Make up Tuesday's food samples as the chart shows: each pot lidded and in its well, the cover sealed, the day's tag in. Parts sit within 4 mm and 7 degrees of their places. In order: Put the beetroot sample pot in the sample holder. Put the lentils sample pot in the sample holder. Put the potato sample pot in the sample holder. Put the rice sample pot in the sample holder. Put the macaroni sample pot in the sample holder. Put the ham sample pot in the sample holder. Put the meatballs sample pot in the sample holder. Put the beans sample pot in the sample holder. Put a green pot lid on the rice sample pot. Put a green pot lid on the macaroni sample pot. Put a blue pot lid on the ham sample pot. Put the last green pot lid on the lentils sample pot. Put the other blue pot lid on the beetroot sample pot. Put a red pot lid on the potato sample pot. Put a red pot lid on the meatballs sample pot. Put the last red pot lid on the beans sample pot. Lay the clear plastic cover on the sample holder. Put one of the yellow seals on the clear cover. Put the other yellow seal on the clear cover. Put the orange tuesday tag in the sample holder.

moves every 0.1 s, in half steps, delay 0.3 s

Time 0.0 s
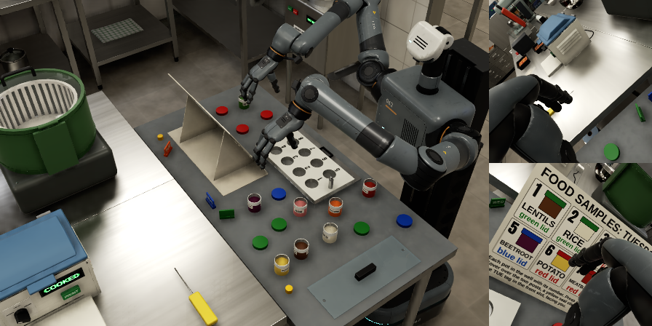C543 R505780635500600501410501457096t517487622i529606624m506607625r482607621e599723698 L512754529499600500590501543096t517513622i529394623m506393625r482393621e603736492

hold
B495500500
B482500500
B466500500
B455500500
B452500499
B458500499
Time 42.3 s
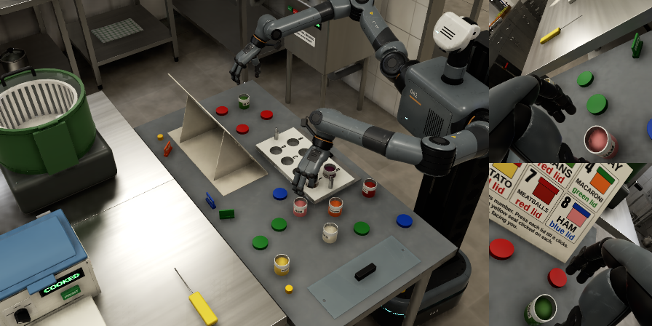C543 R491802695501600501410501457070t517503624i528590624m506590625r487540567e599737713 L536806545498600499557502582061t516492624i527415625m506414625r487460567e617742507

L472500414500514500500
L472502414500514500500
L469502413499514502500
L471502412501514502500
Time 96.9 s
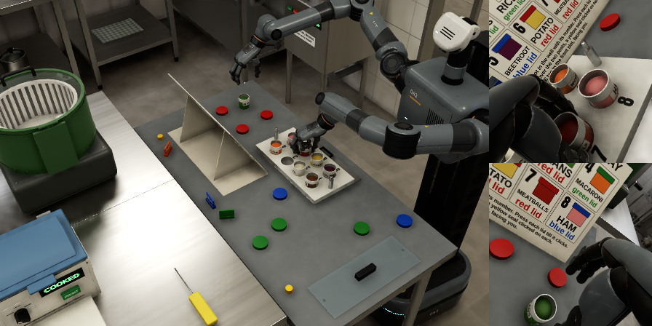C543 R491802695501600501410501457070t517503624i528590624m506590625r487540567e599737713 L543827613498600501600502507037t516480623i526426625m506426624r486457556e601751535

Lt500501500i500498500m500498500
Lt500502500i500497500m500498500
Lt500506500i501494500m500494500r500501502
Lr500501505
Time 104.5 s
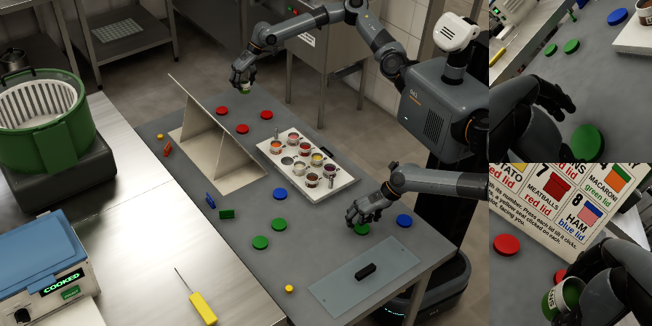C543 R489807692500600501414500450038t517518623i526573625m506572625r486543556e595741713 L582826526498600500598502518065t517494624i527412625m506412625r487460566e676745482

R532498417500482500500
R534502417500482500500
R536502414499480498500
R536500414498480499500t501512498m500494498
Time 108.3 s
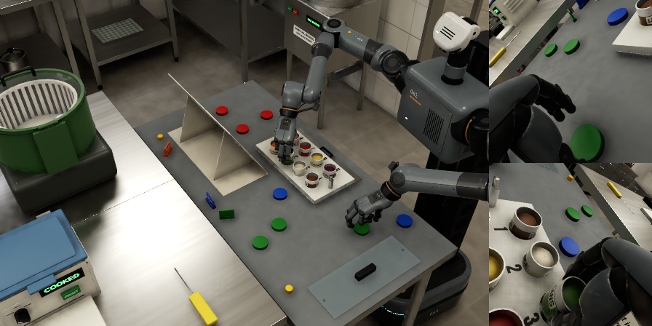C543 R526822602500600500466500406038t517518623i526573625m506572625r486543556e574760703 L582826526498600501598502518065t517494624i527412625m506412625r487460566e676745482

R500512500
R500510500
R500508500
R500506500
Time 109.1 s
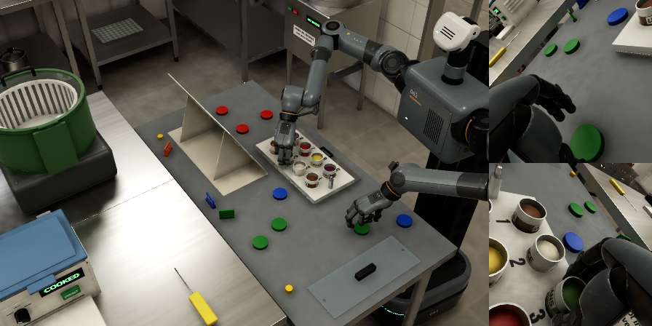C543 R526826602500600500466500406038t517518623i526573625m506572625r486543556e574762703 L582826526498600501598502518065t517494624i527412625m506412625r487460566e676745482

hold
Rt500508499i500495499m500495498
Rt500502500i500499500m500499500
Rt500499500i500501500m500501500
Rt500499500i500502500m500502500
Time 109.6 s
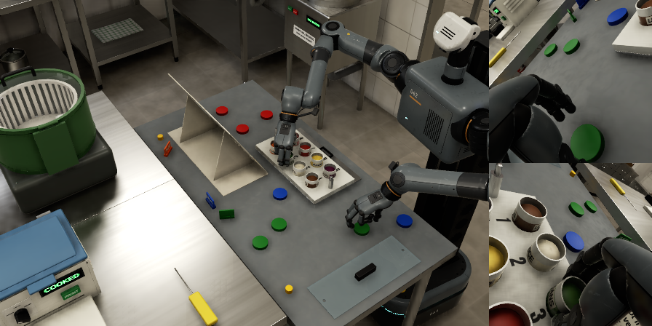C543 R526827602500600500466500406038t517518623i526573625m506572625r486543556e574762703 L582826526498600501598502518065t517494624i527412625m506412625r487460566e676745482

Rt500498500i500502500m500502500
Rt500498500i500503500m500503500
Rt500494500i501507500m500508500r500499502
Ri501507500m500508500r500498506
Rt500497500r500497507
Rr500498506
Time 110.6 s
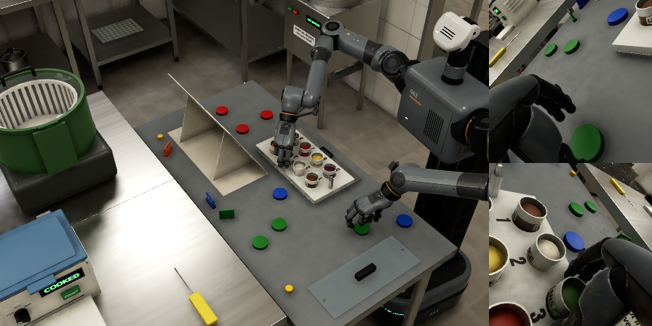C543 R526827602500600500466500406055t516511624i527582625m506582625r487540564e574762703 L582826526498600501598502518065t517494624i527412625m506412625r487460566e676745482

R495426505502502499500
R482432525502508499500
R466450546500512500500t500497500i500503500m500503500
R452474562500516500500t500494500i501506500m500506500
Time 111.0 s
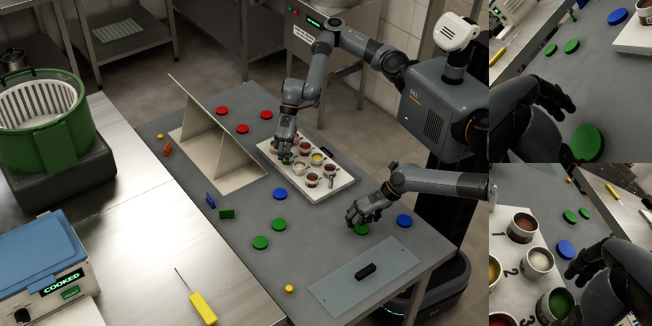C543 R526816602500600500466500406054t517511624i527582625m506582625r487540566e575759703 L582826526498600501598502518065t517494624i527412625m506412625r487460566e676745482

R444492570500520500500
R440500573500522500500
R442502573500522500500
R445500574502520499500
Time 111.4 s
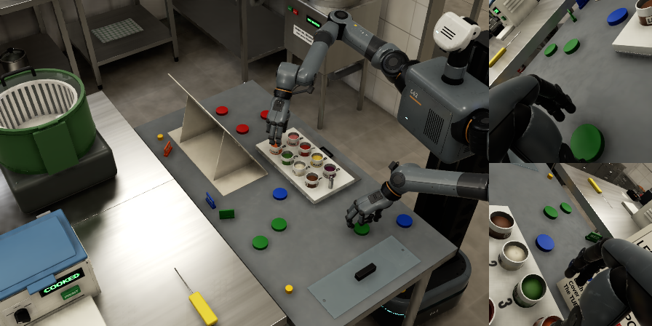C543 R518807613500600500457500410061t517508624i527586625m506586625r487540567e579753706 L582826526498600501598502518065t517494624i527412625m506412625r487460566e676745482

R445498574502520499500
R443498575500522500500
R443500577500522500500
R445500574500520500500
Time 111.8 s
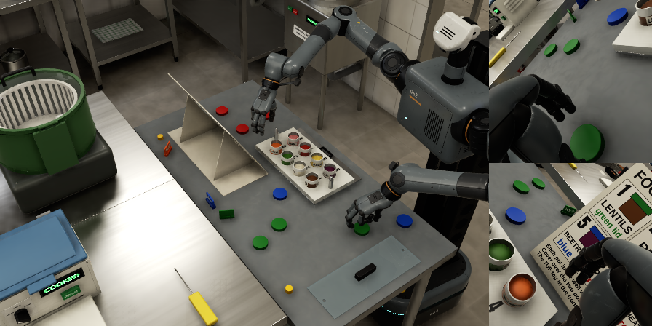C543 R506807629500600501443500418066t516506624i527588625m506588625r487540567e583750709 L582826526498600501598502518065t517494624i527412625m506412625r487460566e676745482

R444502570502520499500
R447514567502522499500 L500504500
R453530560500518500500 L500508500
R470548537501510502500e491510496 L498512501
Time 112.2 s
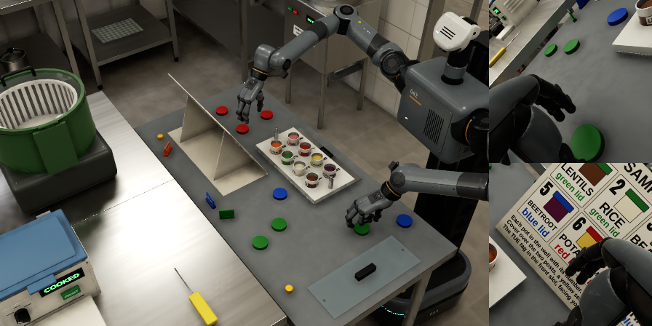C543 R494807645500600500431500427066t516506624i527588625m506588625r487540567e585749710 L582826526498600501598502518065t517494624i527412625m506412625r487460566e676745482

R487560514 L498514499
R497554503 L499516498
R500544500 L499516498
R499530498 L501514502
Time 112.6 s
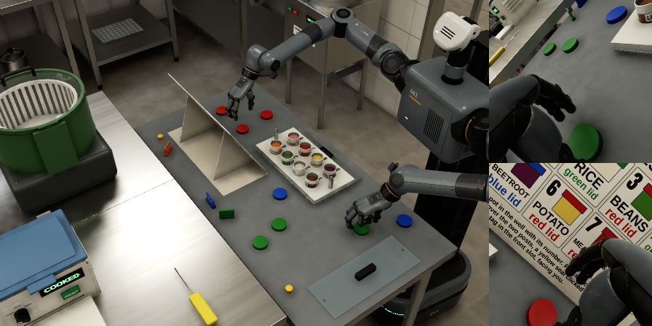C543 R486815655501600500424501435066t516506624i527588625m506588625r487540567e583752709 L582827526498600500598502518065t517494624i527412625m506412625r487460566e675745482

R500522500 L501514502
R500514500 L500512500
R502510499
L500502500
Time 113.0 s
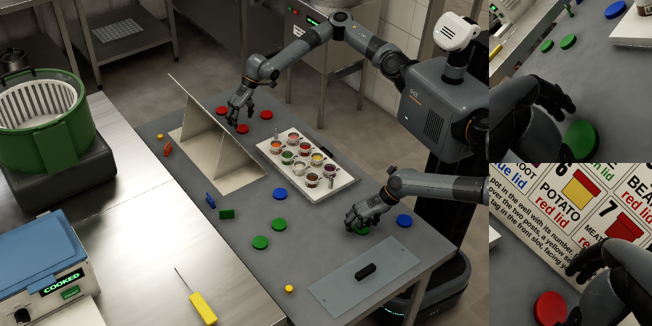C543 R485824655500600501424501435066t516506624i527588625m506588625r487540567e581755708 L582831526498600500598502518065t517494624i527412625m506412625r487460566e673746481

hold
hold
Lt500499500m500501500
L500502500t500496500i500504500m500504500
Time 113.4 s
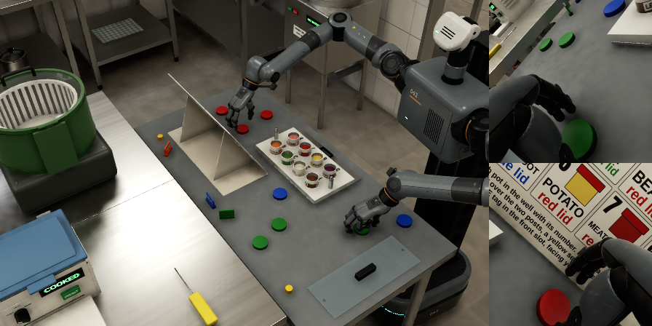C543 R486825655500600501424501435066t516506624i527588625m506588625r487540567e581755708 L582832526498600501598502518065t517494624i527412625m506412625r487460566e672747481

L500506500
L500506500t500499500i500499500m500501500
L502506499t500493500i500501500m500503500
L502504499t500499500i500502500m500501500
Lt500496500m500503500
L500502500t500502500m500499500
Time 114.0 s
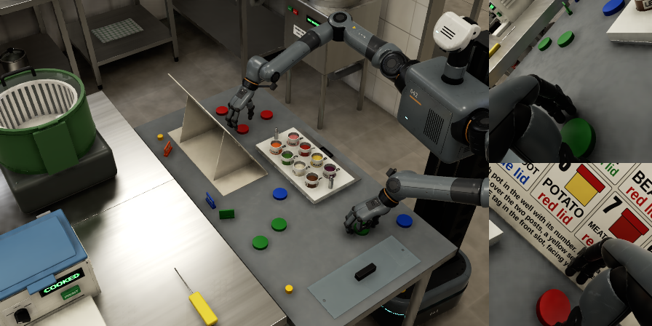C543 R486825655500600501424501435066t516506624i527588625m506588625r487540567e581755708 L581833526498600500598502518059t517491624i527415625m506416625r487460566e672747481

L500504500m500499500
L500500500
Lt500502500
hold
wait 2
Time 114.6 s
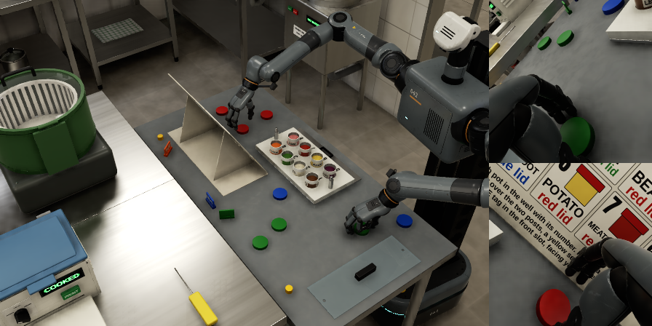C543 R486825655500600501424501435066t516506624i527588625m506588625r487540567e581755708 L582834525498600500598502518057t517490624i527417625m506416625r487460566e672748481

hold
Lt500498500i500502500m500502500
Lt500495500i500504500m500505500
Li500504500
Lt500495500i500505500m500505500
Lt500496500i500505500m500504500
Lt500496500
Lt500492499i500504499m500504499
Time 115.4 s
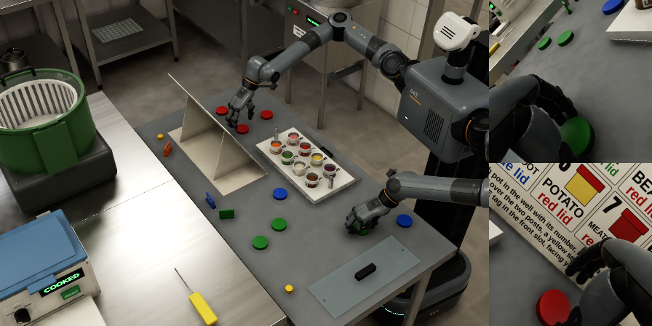C543 R486825655500600501424501435066t516506624i527588625m506588625r487540567e581755708 L582834526498600501598502518050t517487624i527420625m506421625r487460566e672748481

Lt501482498i499508499m500507498r500500497
Lt502477496i499510498m500510497
Lt502481497i499509499m500508498r500500497
Lt502483497m500509498r500500497
Lt501487498i499508499m500507499r500500497
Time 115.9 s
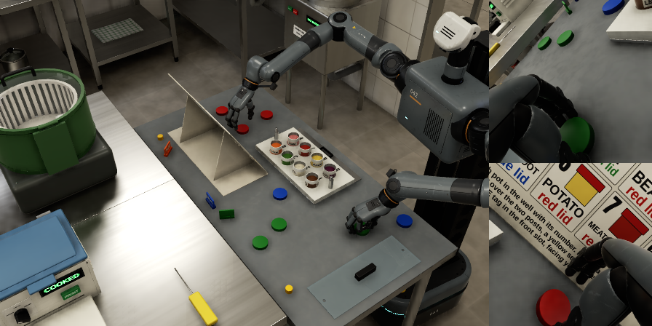C543 R486825655500600501424501435066t516506624i527588625m506588625r487540567e581755708 L582834525498600501598502518043t516484624i526424625m506424624r487460565e672748481

Lt501489499i499507499m500506499
L500498500t501492499i500506499m500505499r500500497
L500496500t501493499i500505499m500504499
L500492500t501494499r500499498
L500486500i500503499
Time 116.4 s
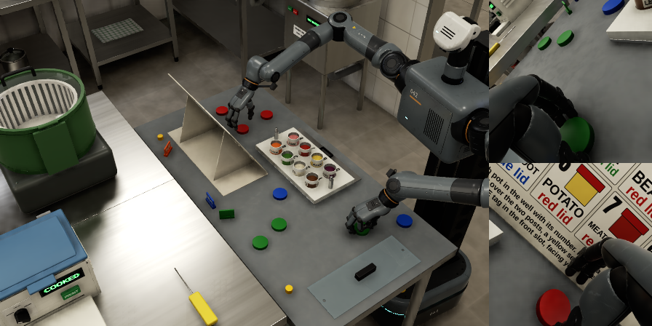C543 R486825655500600501424501435066t516506624i527588625m506588625r487540567e581755708 L582834525498600501598502518043t517483624i526424625m506424625r487460561e672748481

L502480499t501492499i500504500r500499499
L502478499t501490499m500504499r500499499
L500480500t501489499i500506500m500505499
L499486498r500499499
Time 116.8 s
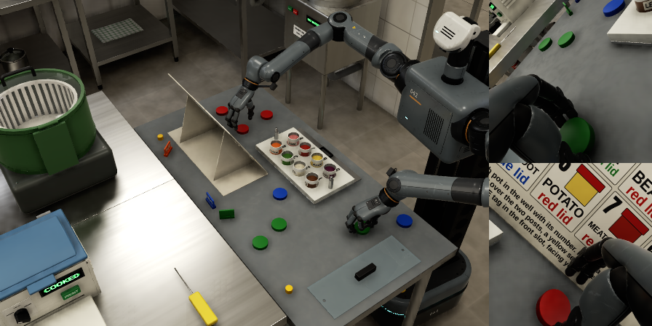C543 R486825655500600501424501435066t516506624i527588625m506588625r487540567e581755708 L582832526498600501598502518044t517485624i526424624m506424624r487459558e673747481

L499490498t501490499i500505499
L499494498t501491499m500504499
Lt501492499i500504499
hold
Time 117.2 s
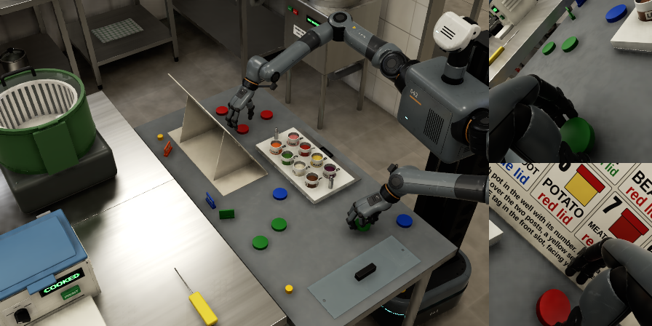C543 R486825655500600501424501435066t516506624i527588625m506588625r487540567e581755708 L582828525498600501598502518044t517484624i526424625m506424624r487458557e675746481

hold
L500480500t501491499
L500458500
L501440502t501490499i500505500
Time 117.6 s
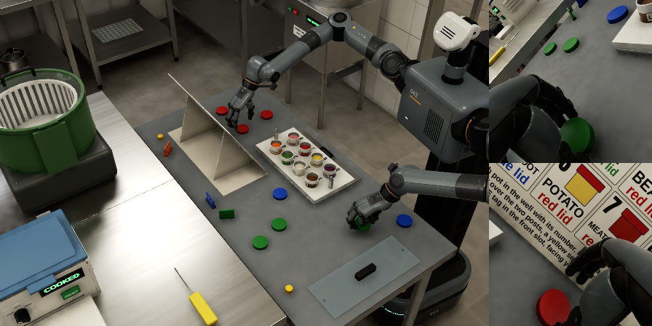C543 R486825655500600501424501435066t516506624i527588625m506588625r487540567e581755708 L582827525498600500598502518044t517485624i526424625m506424624r486457557e675745482

L498432507
L485436522
L469444539500504500500
L457468557499506498500t500492499
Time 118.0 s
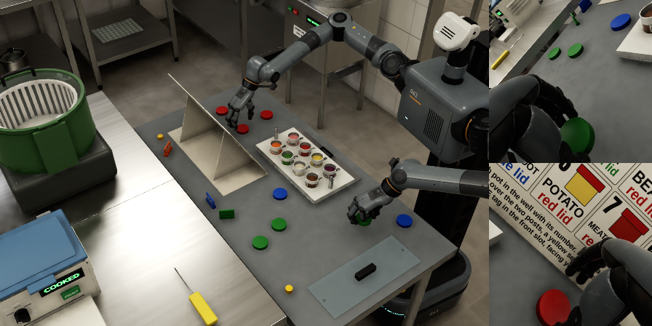C543 R486825655500600501424501435066t516506624i527588625m506588625r487540567e581755708 L582819525498600500598502518044t517485624i526424625m506424624r486457557e678743482

L451490566499508498500i500504499e410492505
L450500569500508500500t500493499m500503499
L450500571501508502500r500500501
L450500569501506502500
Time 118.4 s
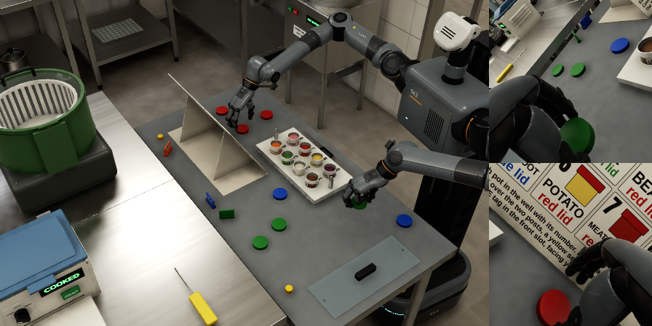C543 R486825655500600501424501435066t516506624i527588625m506588625r487540567e581755708 L576808533498600500599501516044t517484624i526424625m506424624r486457557e670741483

L449498567501506502500t501490499m500504499
L451498566500508500500t501489499i500505499
L452500568500508500500m500505499r500500499
L450502571501508502500e424500542
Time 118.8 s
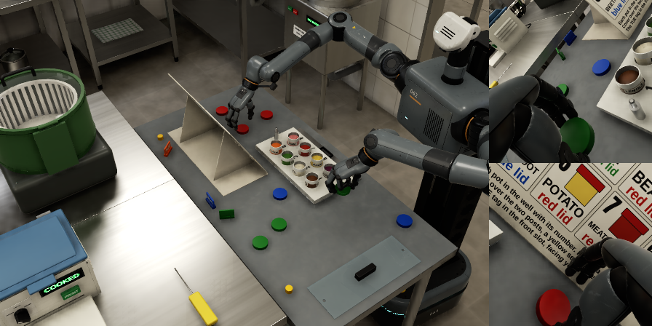C543 R486825655500600501424501435066t516506624i527588625m506588625r487540567e581755708 L565808548499600500599501511044t516485623i526424625m506424624r486457558e650741486

L448500571501506502500
L450500569501506502500
L452500568501508502500
L450500569501508502500
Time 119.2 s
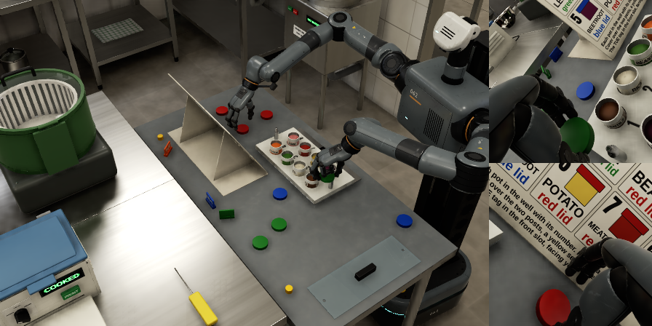C543 R486825655500600501424501435066t516506624i527588625m506588625r487540567e581755708 L554808563499600501600501505044t517484623i526424624m506424624r486457557e633741494

L451500566501506502500
L457508559501506502500
L466516546501506502500
L480526526
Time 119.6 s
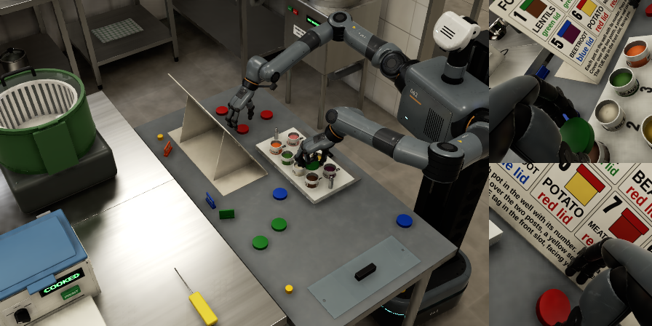C543 R486825655500600501424501435066t516506624i527588625m506588625r487540567e581755708 L543808578499600501600501500043t517484623i526424624m506424624r486457557e619743505

L494530508
L499526498
L501518498500500500500
L502512499
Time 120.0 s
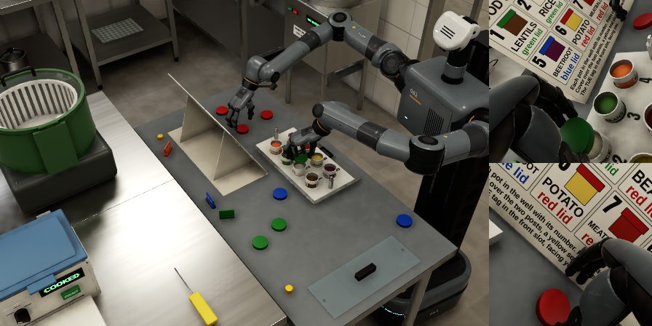C543 R485826655500600501424501435066t516506624i527588625m506588625r487540567e581755708 L536812588499600500600501496043t517484623i526424624m506424624r486457557e611746514

L502510499
hold
hold
L500498500
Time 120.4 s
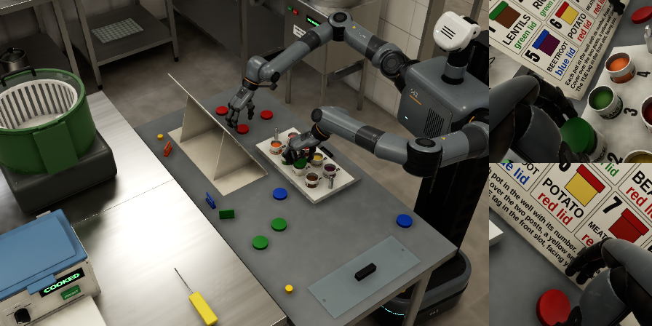C543 R486825655500600501424501435066t516506624i527588625m506588625r487540567e581755708 L536816588499600500600501496043t517484623i526424624m506424624r486457557e611748514

hold
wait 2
L500504500
L501508502
L501508502
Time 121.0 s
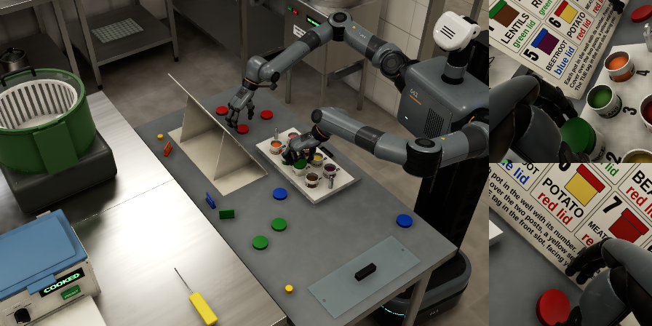C543 R486825655500600501424501435066t516506624i527588625m506588625r487540567e581755708 L536817588499600500600501496043t517484623i526424624m506424624r486457557e611748514

L501506502
L500504500
hold
hold
